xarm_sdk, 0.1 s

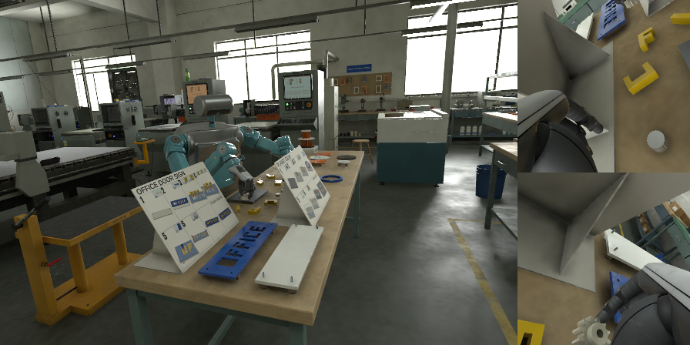R 626 -175 100, 0 0 -100, 100 0 0, 21, tips 15 20 124, 16 66 125, 7 45 62. L 522 168 73, 1 -2 -100, -82 57 -2, 60, tips 15 4 124, 15 -98 126, 6 -44 74. Base. Camera 1690 -970 518, -75 62 -23, 64 76 -6
right.set_servo_cartesian([626.1, -174.6, 99.7, -179.9, 0.1, 90.0])
right.set_gripper_position(183)
right.move_thumb(15.0, 19.6, 124.3)
right.move_index(15.6, 65.8, 124.8)
right.move_middle(6.6, 44.8, 62.4)
left.set_servo_cartesian([522.2, 168.1, 72.5, -178.7, -0.8, -125.0])
left.set_gripper_position(529)
left.move_thumb(15.3, 3.9, 124.1)
left.move_index(15.0, -98.0, 125.9)
left.move_middle(6.5, -43.7, 73.9)
base.move(0.0, 0.0, 0.0)

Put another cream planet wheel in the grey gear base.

right.set_gripper_position(50)
right.move_thumb(16.1, 33.0, 122.1)
right.move_index(16.6, 55.1, 122.0)
right.move_middle(6.6, 44.8, 62.3)
left.set_servo_cartesian([539.1, 206.3, 68.5, -179.3, -0.6, -109.0])
left.set_gripper_position(532)
left.move_thumb(15.4, 3.9, 124.0)
left.move_middle(5.7, -43.7, 73.5)
